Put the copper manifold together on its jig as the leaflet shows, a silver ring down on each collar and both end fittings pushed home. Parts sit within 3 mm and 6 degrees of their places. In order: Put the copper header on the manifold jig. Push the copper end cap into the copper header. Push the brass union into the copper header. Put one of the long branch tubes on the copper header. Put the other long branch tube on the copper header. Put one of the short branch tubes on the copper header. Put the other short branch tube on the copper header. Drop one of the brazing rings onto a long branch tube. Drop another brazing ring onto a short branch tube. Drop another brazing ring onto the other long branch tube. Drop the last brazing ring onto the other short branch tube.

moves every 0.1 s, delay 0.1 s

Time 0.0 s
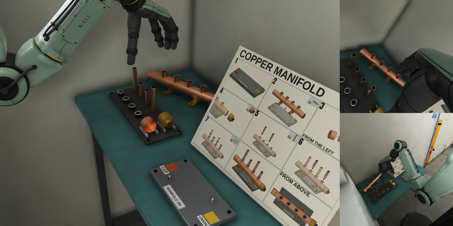C533 R483598483500600500559500581115t519487648i527625649m505626650r484626645e406595434

hold
B495500500
B484500500
B473500500
B470500500
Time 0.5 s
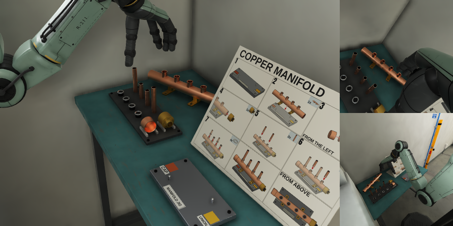C533 R480599479500600499559501581115t519487648i527625649m505626650r484626645e402595429

B476500500
hold
hold
hold
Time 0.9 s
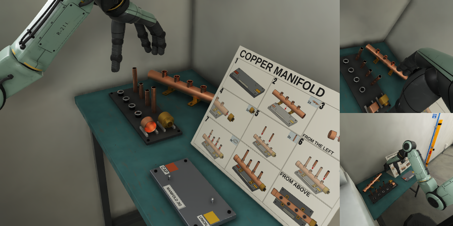C533 R475598472500600500559500581115t519487648i527625649m505626650r484626645e398595424

hold
hold
hold
hold
